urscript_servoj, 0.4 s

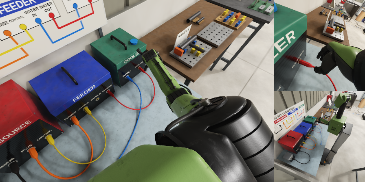R joints 23 25 68 -71 81, 575 -434 119, 25 20 -95, 17 -97 -16, 32, tips 16 23 124, 23 70 126, 6 70 125, -10 40 66. Torso joints 909. Base. Head -33 58. Camera 108 -38 800, 44 -29 -85, -55 -84 0
servoj([0.3998, 0.4431, 1.1834, -1.2422, 1.4121])
rq_move(171)
set_thumb([0.016, 0.023, 0.124])
set_index([0.023, 0.070, 0.126])
set_middle([0.006, 0.070, 0.125])
set_ring([-0.010, 0.040, 0.066])
set_torso([0.909])
set_base([0.000, 0.000, 0.0000])
set_head([-0.5766, 1.0129])

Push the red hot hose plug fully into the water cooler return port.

servoj([0.4150, 0.4356, 1.1513, -1.2106, 1.4041])
set_thumb([0.016, 0.024, 0.124])
set_index([0.024, 0.070, 0.125])
set_base([0.000, 0.000, 0.0001])
